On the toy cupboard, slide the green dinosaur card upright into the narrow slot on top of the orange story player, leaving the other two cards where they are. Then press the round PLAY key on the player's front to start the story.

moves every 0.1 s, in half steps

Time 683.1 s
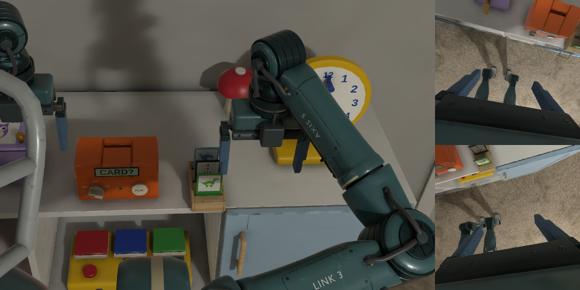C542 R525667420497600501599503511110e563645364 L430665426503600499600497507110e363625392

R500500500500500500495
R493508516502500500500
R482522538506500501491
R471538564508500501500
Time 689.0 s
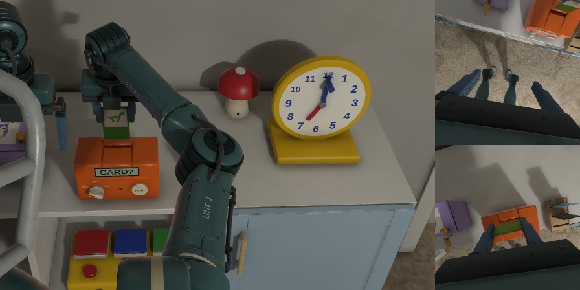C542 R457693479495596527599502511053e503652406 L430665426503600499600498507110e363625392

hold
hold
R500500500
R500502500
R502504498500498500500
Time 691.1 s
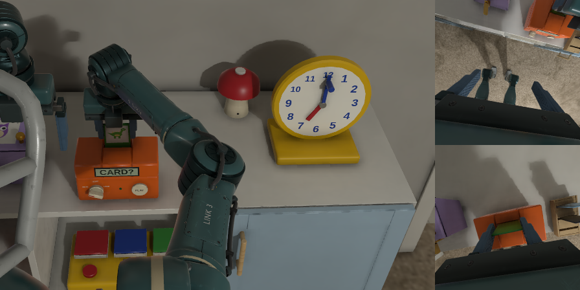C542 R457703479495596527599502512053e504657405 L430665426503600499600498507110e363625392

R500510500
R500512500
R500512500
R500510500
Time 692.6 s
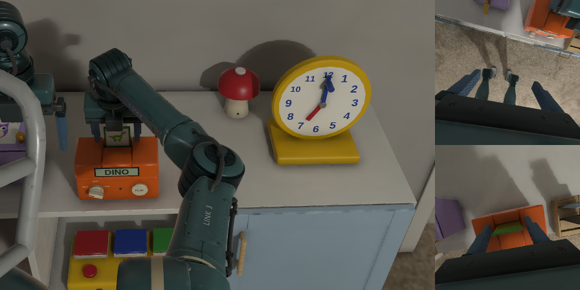C542 R457705479494596527599502512070e504658405 L430665426503600499600498507110e363625392

R501492482
R508488466500500500494
R521492449504500501500
R535496435508500501460
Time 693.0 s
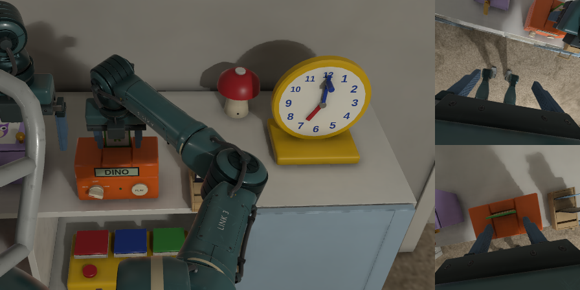C542 R460703470494595530599502512060e513659403 L430665426503600499600497507110e363625392

R546500429516500501460
R548506430523500502460
R542526442525500504460
R533548457527500503463
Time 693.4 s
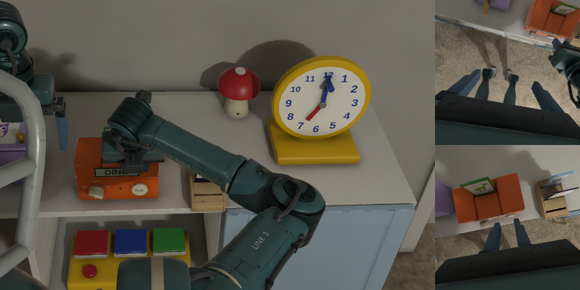C542 R470707456493588546599502512024e534663393 L430665426503600499600497507110e363625392

R518568478527500503500
R506576497525498504500
R499574506523498502500
R498562511518500501500
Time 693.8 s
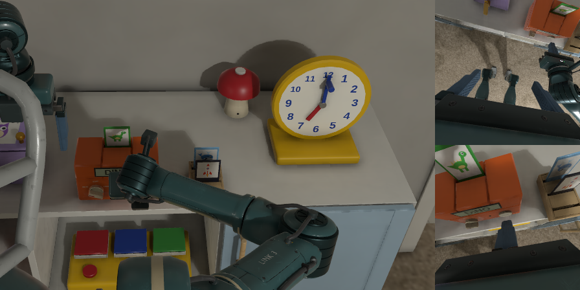C542 R471721455491580560599501513000e540671385 L430665426503600499600497507110e363625392

R498548511513500502500
R498532511506500501500
R499516506
hold
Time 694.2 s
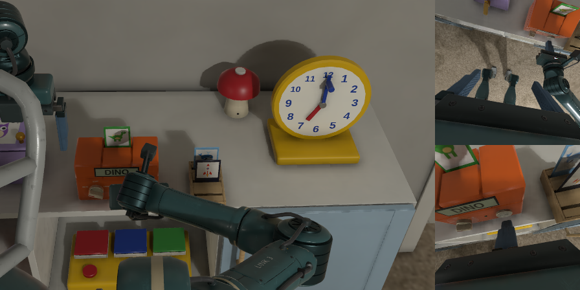C542 R471728457491576565599501513000e538675384 L430665426503600499600498507110e363625392

hold
R501500504
R496498525
R493498540
R497498509
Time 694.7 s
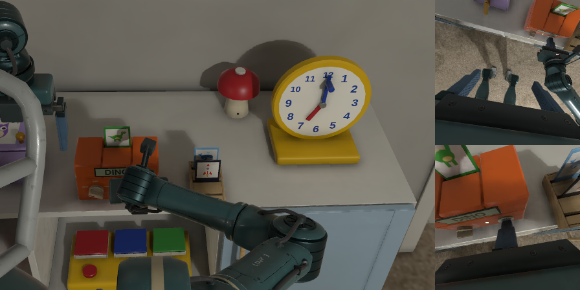C542 R470728462491576564599501513000e536675386 L430665426503600499600498507110e363625392

R505498471
R504500469
hold
hold
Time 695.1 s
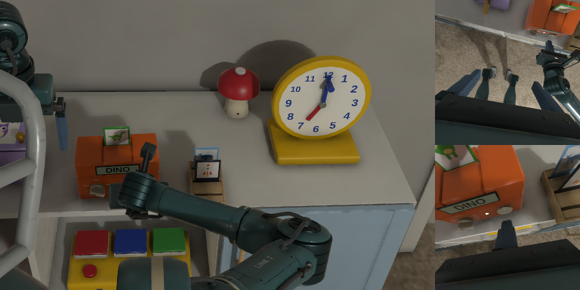C542 R471728457491576565599501513000e538675385 L430665426503600499600497507110e363625392

R500500500
R499496496
R501486484
R505472471500500500533
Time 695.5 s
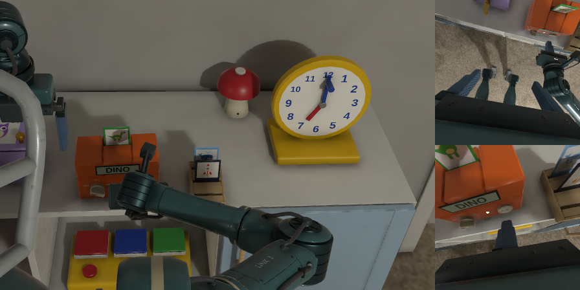C542 R471727456491576564599501513000e539675384 L430665426503600499600497507110e363625392

R515450459
R528432450500500500540
R540426450500500500540
R547428457500500500540
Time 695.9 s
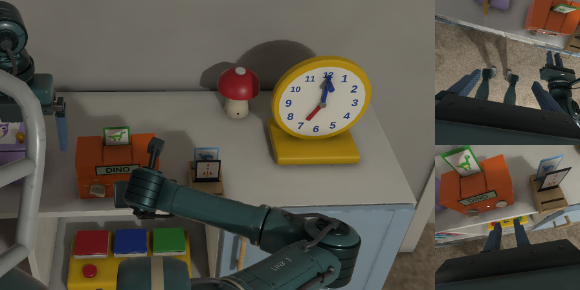C542 R475716447490576565599501513027e548668379 L430665426503600499600497507110e363625392

R537446469500500500535
R523468480
R510486490
hold
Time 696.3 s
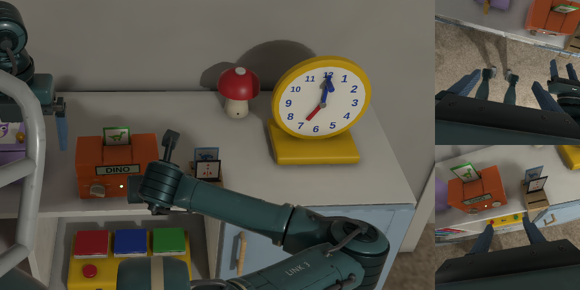C542 R482705441490575565599501513066e554663374 L430665426503600499600497507110e363625392

hold
hold
hold
hold
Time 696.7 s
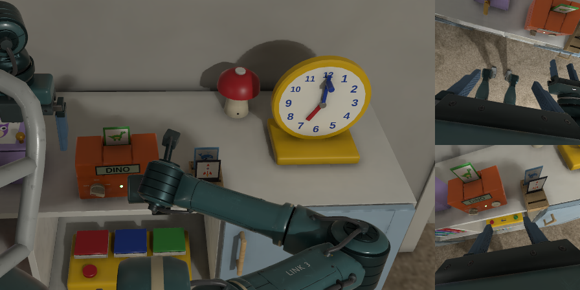C542 R482705441490576565599501513066e554663374 L430665426503600499600498507110e363625392

hold
hold
hold
hold
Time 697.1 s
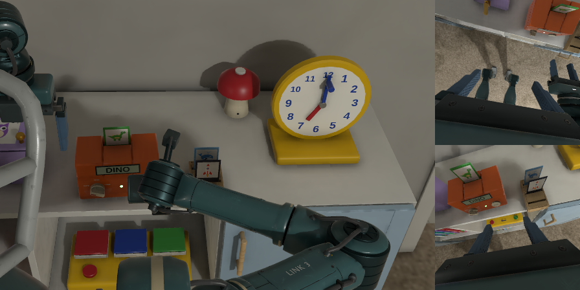C542 R482705441491576565599501513066e554663374 L430665426503600499600498507110e363625392

done
